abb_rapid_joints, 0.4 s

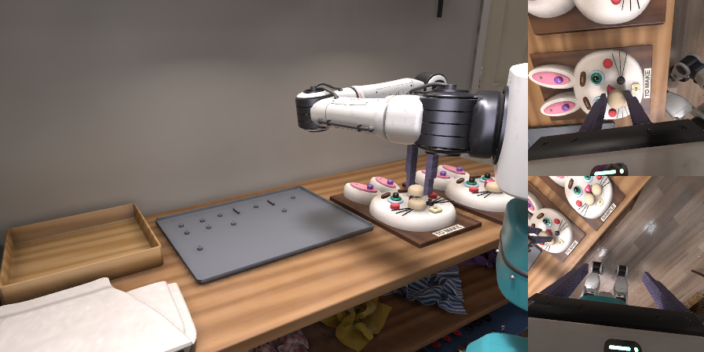R joints 110 14 -68 91 -68 115 -94, 371 -32 1091, 0 0 -100, 0 -100 0, 128. L joints 81 64 -77 113 -91 97 17, 413 300 859, -1 0 -100, -52 -86 0, 44. Torso joints 279. Base. Camera -638 216 1238, 84 43 -33, 45 -89 -3
T_ROB_R: MoveAbsJ [110.0,13.9,-67.6,91.2,-67.9,115.3,-93.9], vmax, fine, tool0;
T_ROB_R: g_MoveTo 128.0;
T_ROB_L: MoveAbsJ [81.1,63.9,-76.6,113.0,-91.3,96.7,17.4], vmax, fine, tool0;
T_ROB_L: g_MoveTo 43.7;
Set_torso [279.0];
Set_base [0.0,0.0,0.0];

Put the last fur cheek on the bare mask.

T_ROB_L: MoveAbsJ [81.3,56.9,-76.8,109.7,-92.6,97.0,15.9], vmax, fine, tool0;
T_ROB_L: g_MoveTo 34.5;
